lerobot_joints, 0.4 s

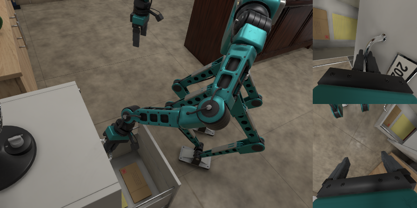R joints 92 0 -101 71 -84 81 -109, 469 62 750, 0 0 -100, 0 100 0, 94. L joints 11 60 -37 78 31 -48 -19, 427 540 518, 35 35 -87, 61 61 50, 13. Torso joints 30. Camera 195 942 1326, 11 -66 -74, -95 -28 11
{"right_j1.pos": 92.1, "right_j2.pos": -0.2, "right_j3.pos": -100.8, "right_j4.pos": 71.0, "right_j5.pos": -84.4, "right_j6.pos": 80.5, "right_j7.pos": -109.4, "right_grip.pos": 100, "left_j1.pos": 10.6, "left_j2.pos": 59.8, "left_j3.pos": -36.6, "left_j4.pos": 78.0, "left_j5.pos": 31.0, "left_j6.pos": -48.3, "left_j7.pos": -19.3, "left_grip.pos": 14, "t1.pos": 30.0}

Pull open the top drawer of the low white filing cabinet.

{"right_j1.pos": 92.1, "right_j2.pos": -0.1, "right_j3.pos": -100.8, "right_j4.pos": 71.3, "right_j5.pos": -84.4, "right_j6.pos": 80.5, "right_j7.pos": -109.3, "right_grip.pos": 100, "left_j1.pos": 9.5, "left_j2.pos": 60.4, "left_j3.pos": -36.3, "left_j4.pos": 79.7, "left_j5.pos": 30.2, "left_j6.pos": -48.6, "left_j7.pos": -17.8, "left_grip.pos": 0, "t1.pos": 30.1}
